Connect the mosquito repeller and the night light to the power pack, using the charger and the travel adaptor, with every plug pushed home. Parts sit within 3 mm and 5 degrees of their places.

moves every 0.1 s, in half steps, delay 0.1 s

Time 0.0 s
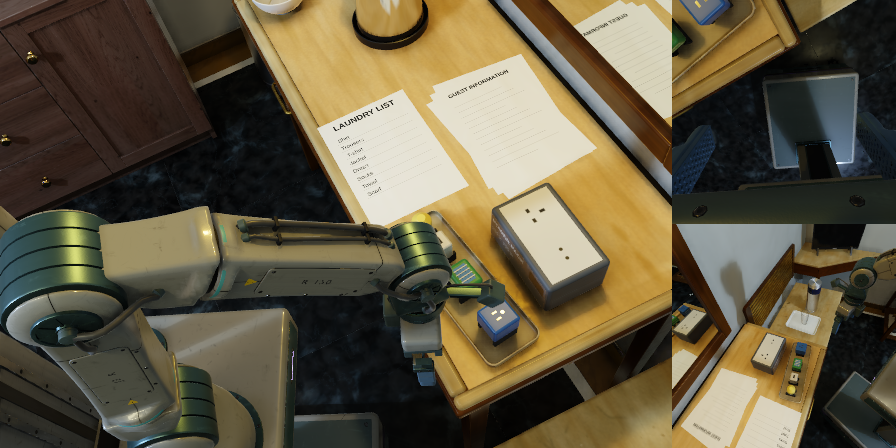C558 R495721334500600500499500400110e423616313

hold
R502502501500502500500
R503504502
R505508506500506500500
R508512510500512500496
R511518515500516500500
R516524519500518500497
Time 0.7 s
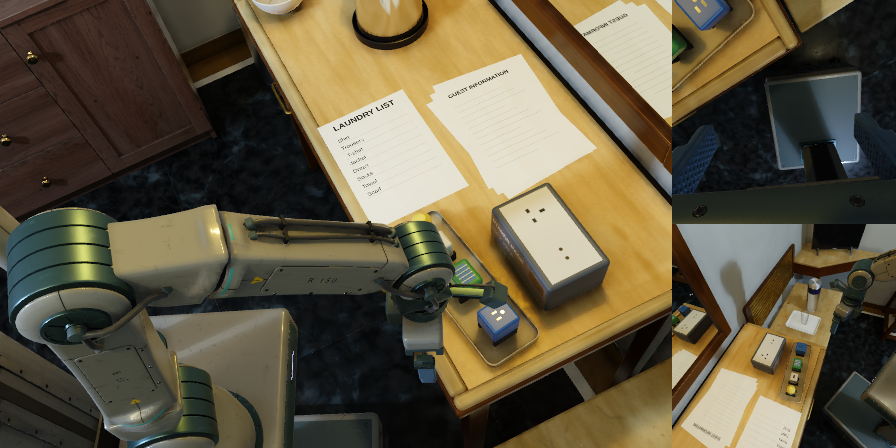C558 R496723335500600500494500400106e425617313

R520528521500522500500
R520528524500526500496
R523532526500530500500
R528538529500532500496
R533542530501534498500
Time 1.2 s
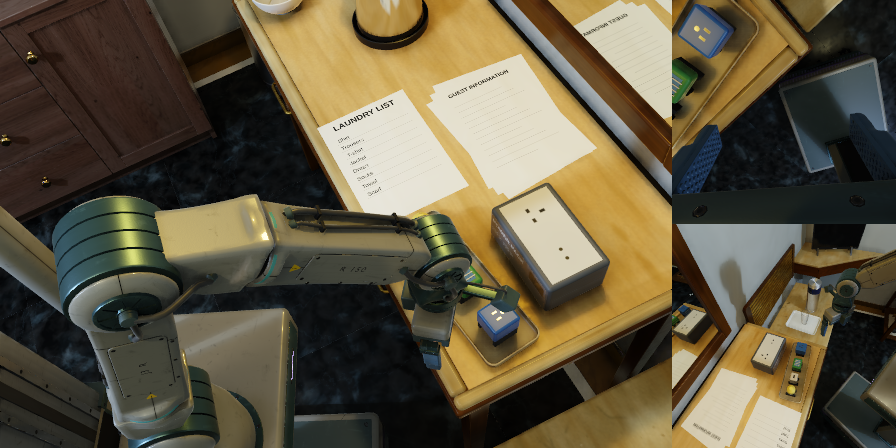C558 R501730341500600500472500404099e435619317

R533540533501534498496
R532540532500534500500
R534538531500536500496
R534540531501536498500
R530540530501534498497
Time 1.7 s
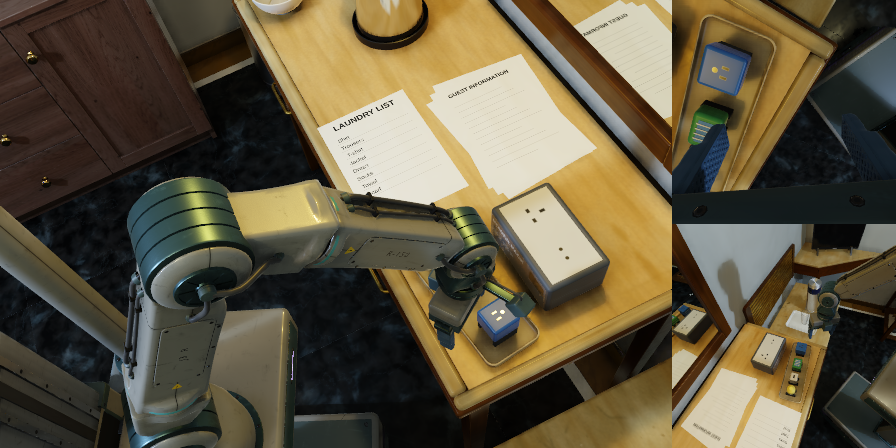C558 R510741349500600500443500418087e449625324

R525538527500532500500
R525534527500530500500
R523530523500526500500
R521524522501522498497
R517520517501520498500
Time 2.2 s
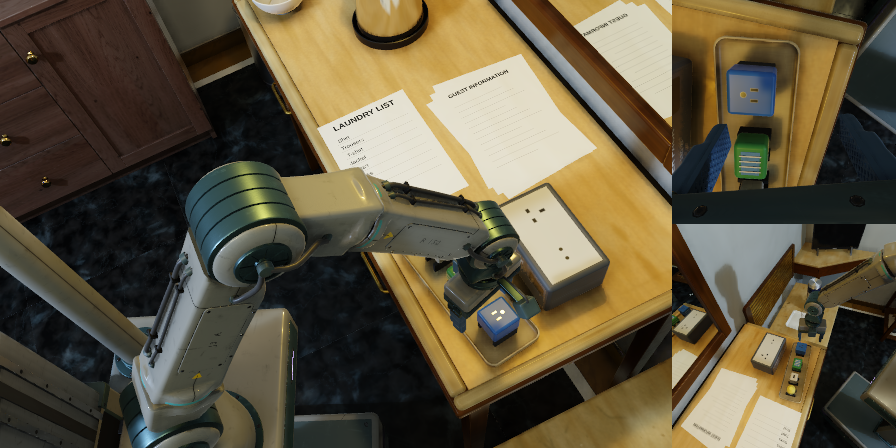C558 R517751357500600500422500437084e458632332

R514518515500516500500
R510514510500512500500
R505508506500508500500
R503502502
R502500501
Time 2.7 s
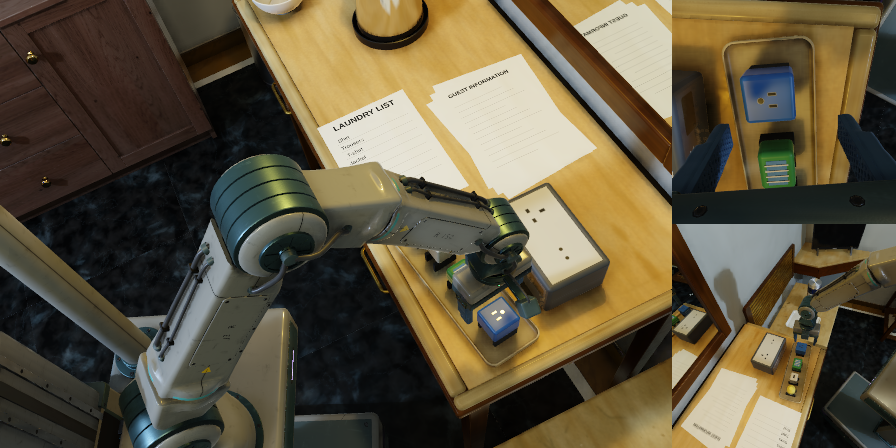C558 R521755360500600500414500449081e462635336

hold
hold
R500500500
R502504501
R504508501
R506512502
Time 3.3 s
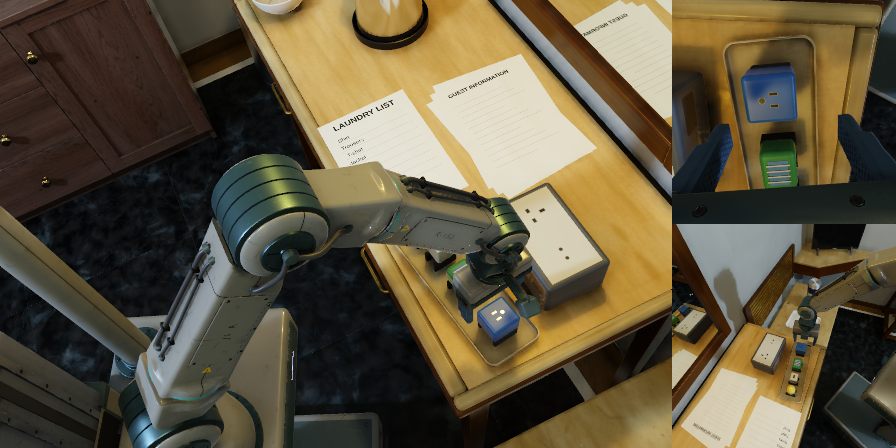C558 R521755360500600500414500449081e462636336

R511518502
R512528501
R510534500
R508536498
R507538500
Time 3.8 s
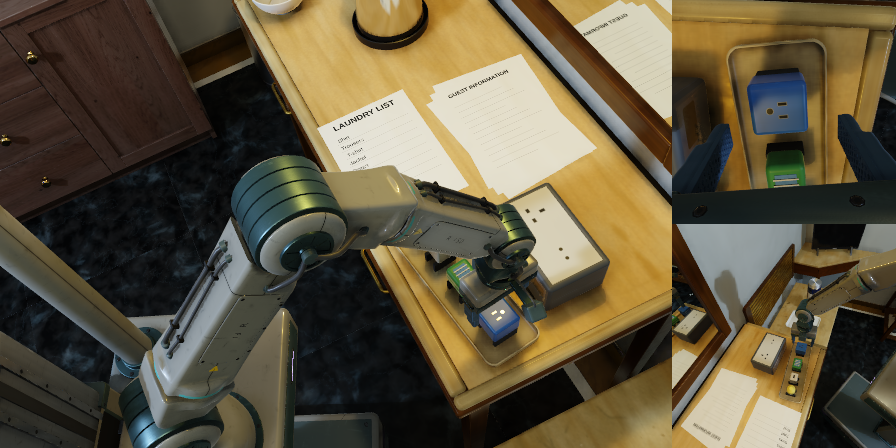C558 R523761361500600500414500449081e467640338

R504540501
R503538499
R501538498
R500536500
R500530500
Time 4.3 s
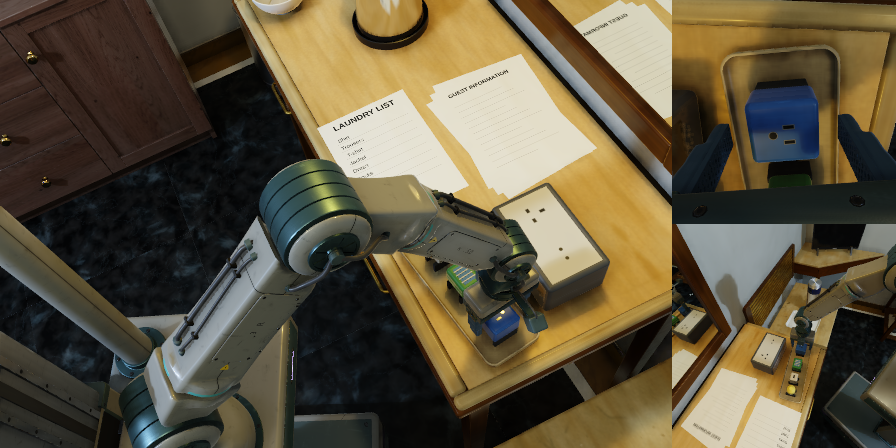C558 R525772361500600500414500449081e472645340

R499522502
R499516502
R499510502
R500504500
hold
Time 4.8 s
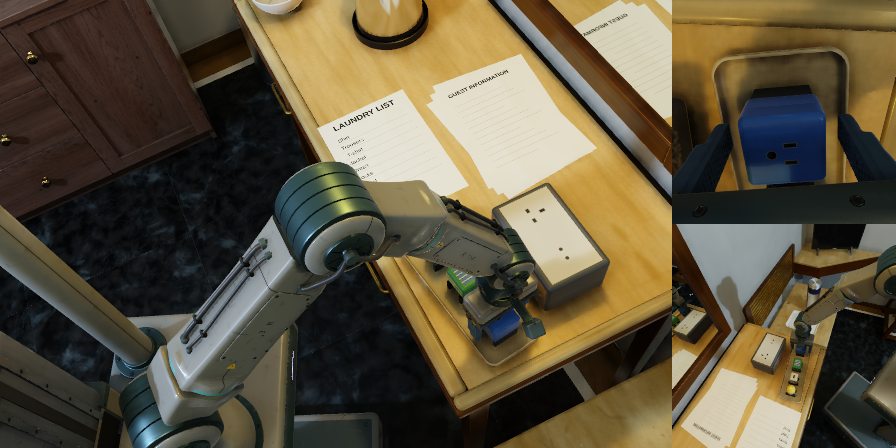C558 R524777361500600500414500449081e475649342

R500500500500500500460
R500500500500500500460
R500500500500500500460
R500500500500500500490
R500500500500500500490
R500500500500500500490
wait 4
R500494500
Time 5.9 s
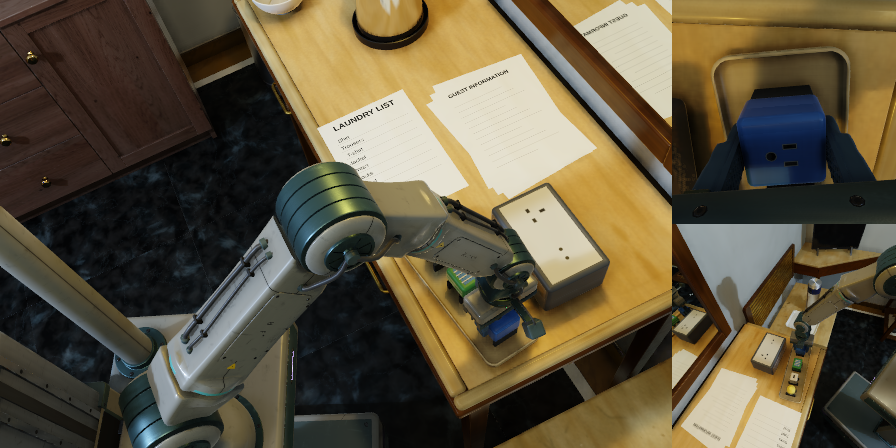C558 R524778361500600500414500449053e475649342

R500486500
R500474500
R498462499
R499452497
R501446498
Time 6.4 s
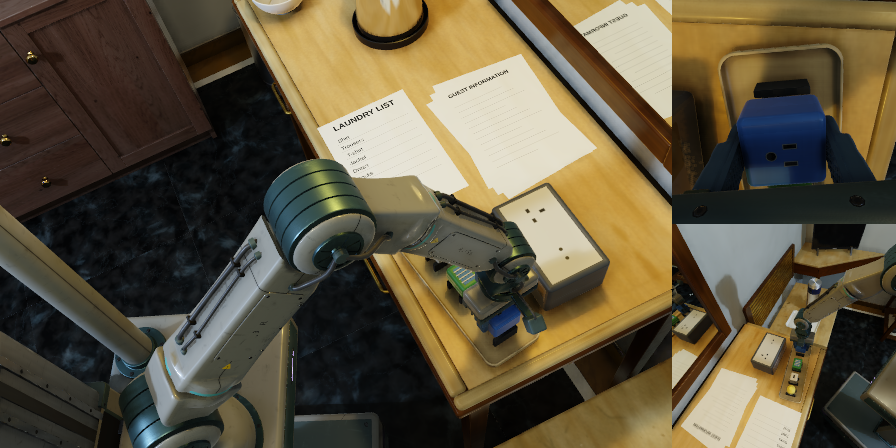C558 R524771361500600500414500449053e472646341

R503440502500496500500
R504434508500492500500
R503432509500486500500
R505436511500482500500
R506440512500478500500
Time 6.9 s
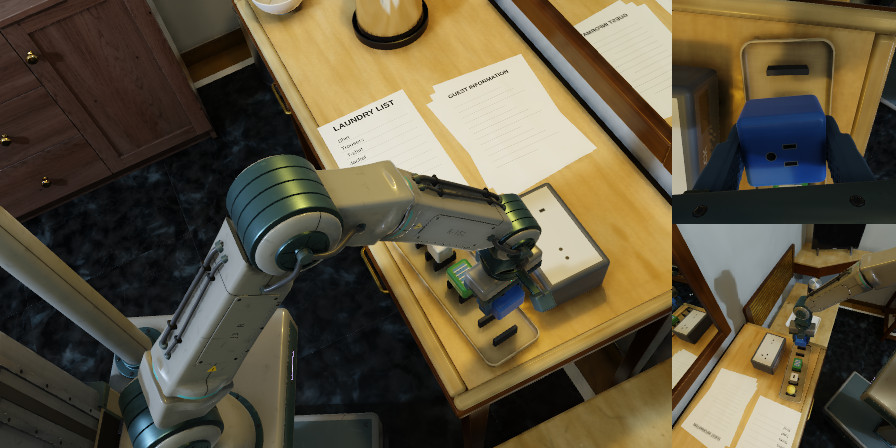C558 R525755363500600500418500442053e465638337

R508444513500474500500
R507450517500468500500
R509456518500462500500
R509470518499460502500
R509482518500462500500
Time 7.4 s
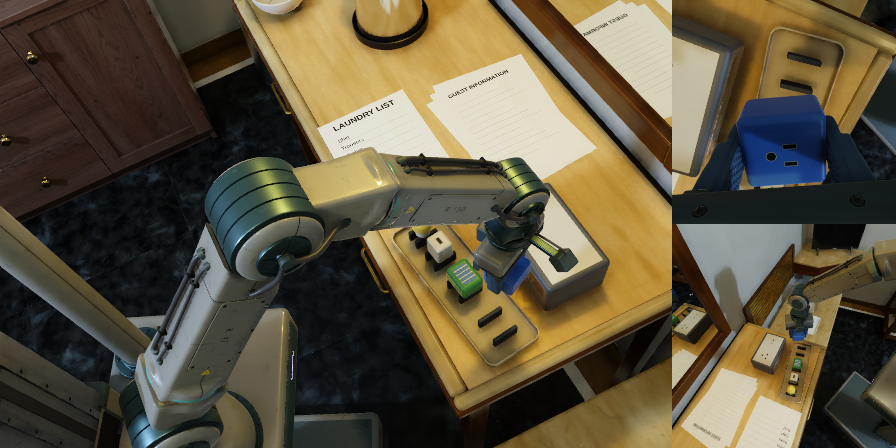C558 R527741367500600500438500421053e461634334

R510494521500462500500
R509500518500462500500
R509502518500462500500
R509500516500462500500
R507498517500462500500
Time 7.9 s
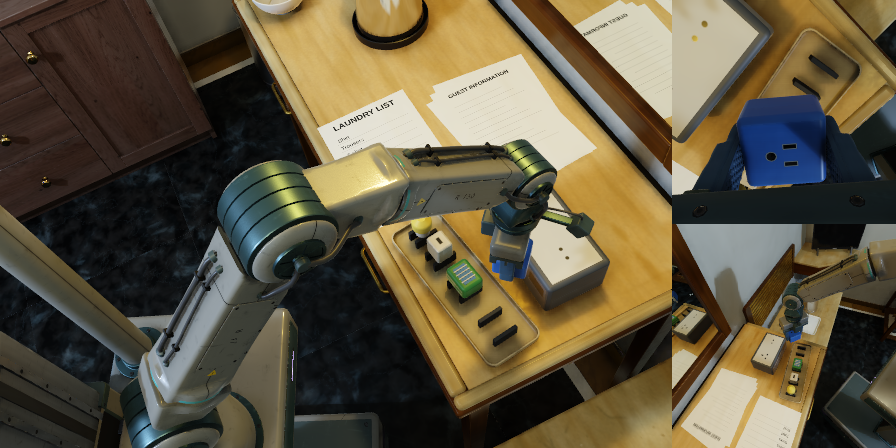C558 R530740372500600500469500405053e464636334

R509500518500462500500
R508500520500462500500
R508500520500462500500
R508500520501462498500
R509502518500462500500
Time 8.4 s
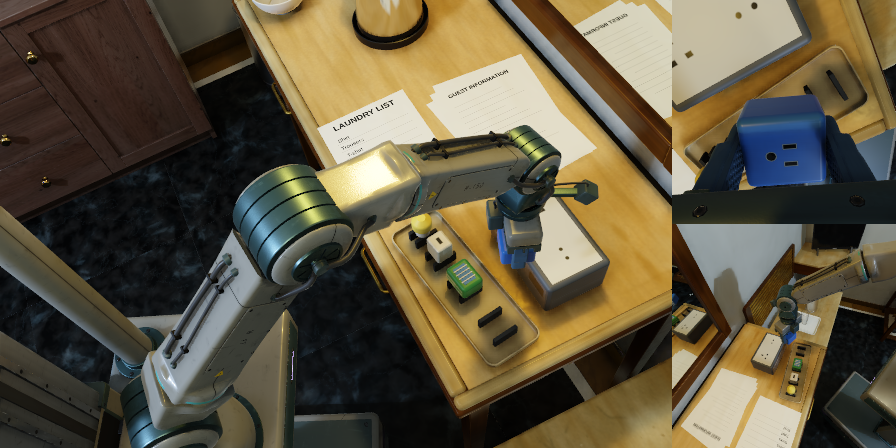C558 R532740377500600500505500400053e467639335

R511500520500460500500
R511500520500460500500
R511500520500462500500
R509498518500462500500
R507498517500462500500
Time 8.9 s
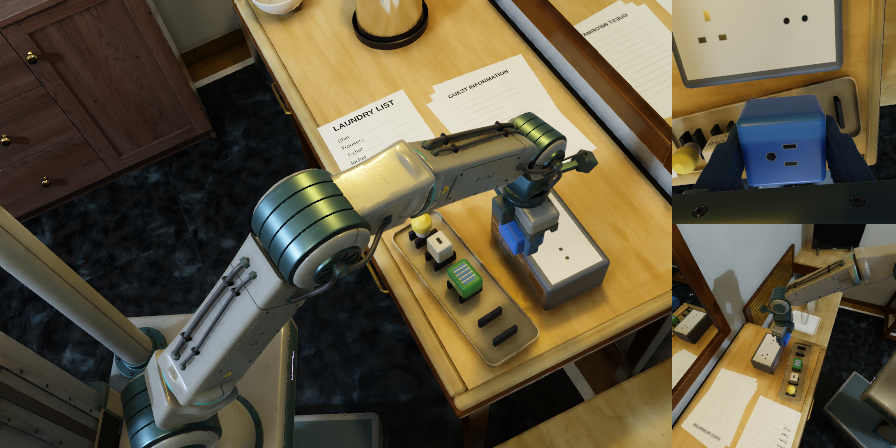C558 R535740382500600500540500408053e471642335

R506500519500462500500
R508500520500462500500
R510502521500462500500
R511500520500462500500
R509498518501462498500
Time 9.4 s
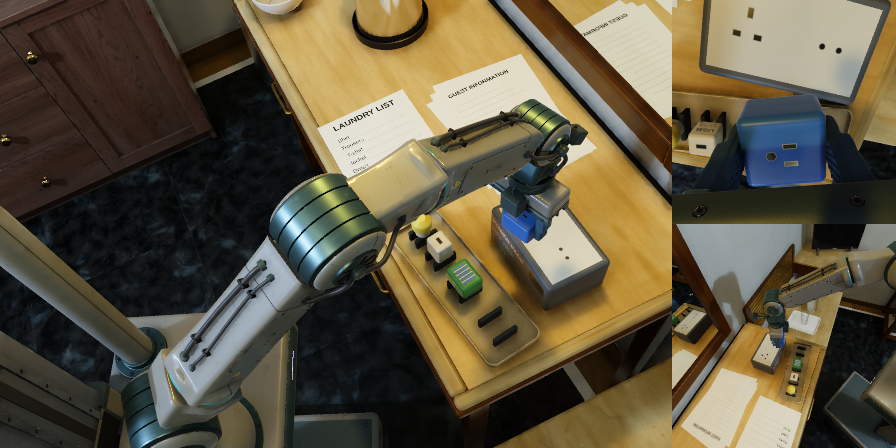C558 R537741388500600500569500428053e475646336

R507498517502462501500
R509498518500462500500
R510500521500462500500
R510500521500462500500
R509500518500462500500
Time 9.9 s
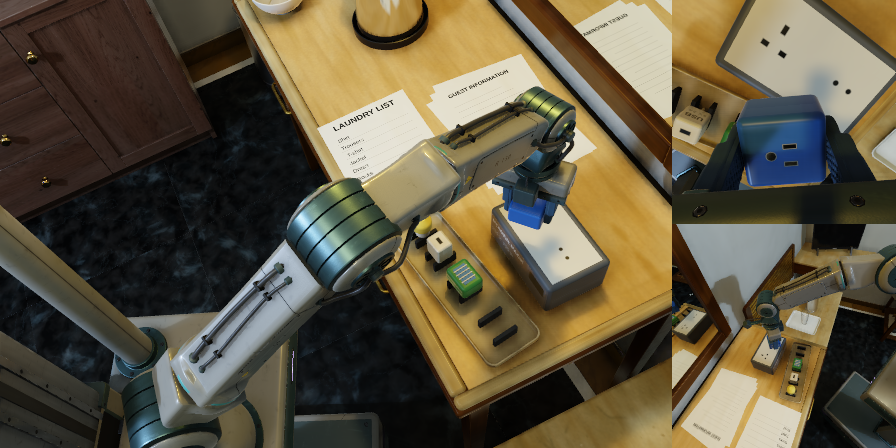C558 R540740393500600500590500457053e478650337

R509502516500460500500
R509500518501460498500
R509498518501462498500
R508500520500462500500
R508500520500462500500
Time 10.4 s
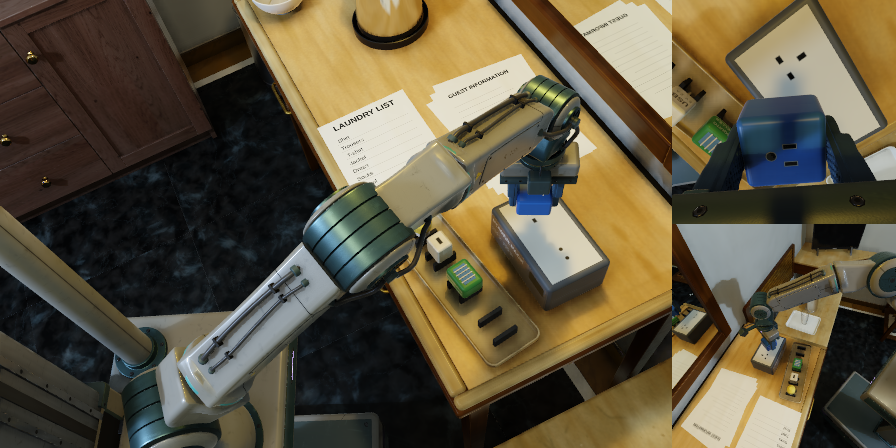C558 R542740398500600500600500492053e482655339

R508500520500462500500
R506496519500462500500e515522503
R507496517500466500500
R510498514500470500500
R505500513500476500500
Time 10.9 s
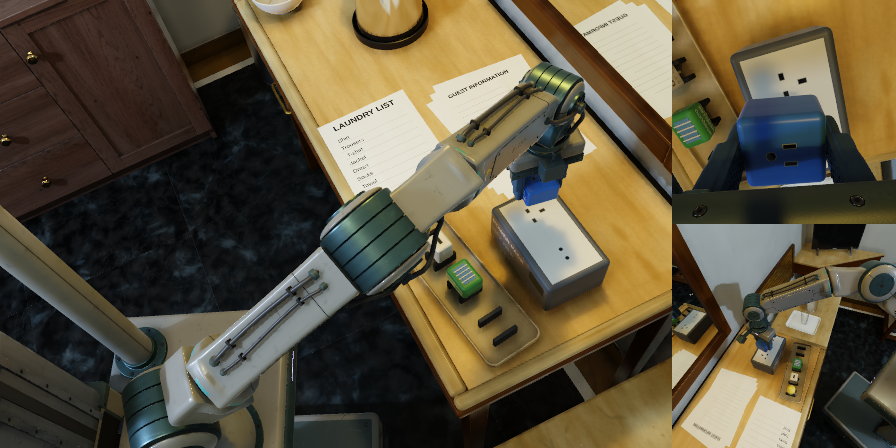C558 R544740403500600500597500525053e485661340

R504500512500480500500
R504500508500484500500
R504502505500488500500
hold
R500498500
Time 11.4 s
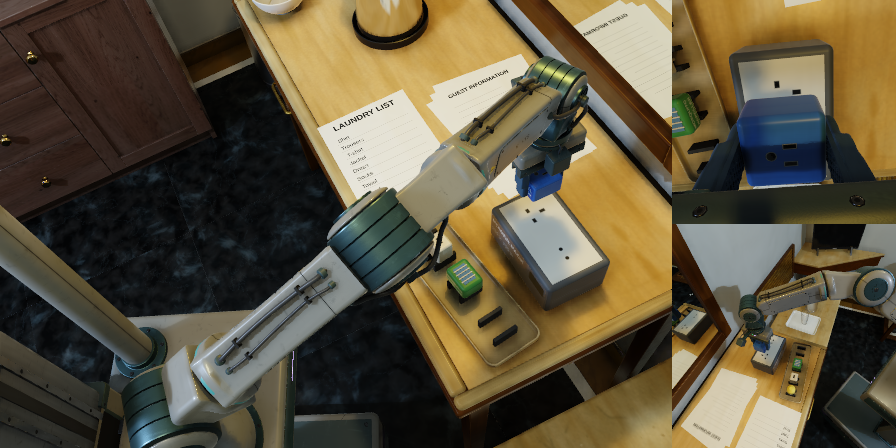C558 R546740406500600500592500540053e486664343

hold
hold
R501502498
R501506498
R501514498
R500518500
